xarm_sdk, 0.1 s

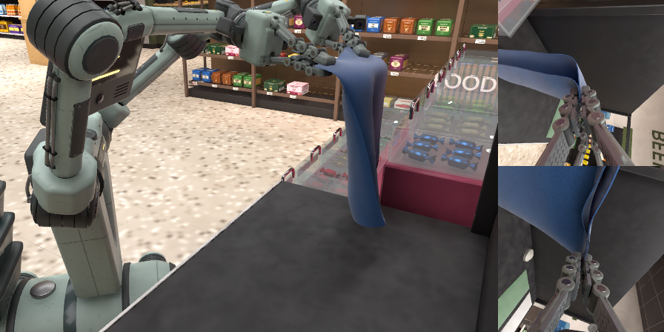R 497 -337 1232, 43 -88 -19, 15 -13 98, 3. L 605 -247 1228, 3 -95 -30, 28 -29 92, 3. Camera 243 -920 1350, 21 89 -41, 97 -24 -1
right.set_servo_cartesian([497.4, -336.6, 1232.4, 100.8, 4.2, 26.6])
right.set_gripper_position(18)
left.set_servo_cartesian([604.5, -246.5, 1227.6, 108.4, 15.0, 6.5])
left.set_gripper_position(18)

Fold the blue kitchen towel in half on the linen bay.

right.set_servo_cartesian([500.0, -339.8, 1235.4, 98.3, 3.6, 26.4])
right.set_gripper_position(2)
left.set_servo_cartesian([608.5, -249.6, 1231.6, 106.9, 14.4, 6.1])
left.set_gripper_position(0)
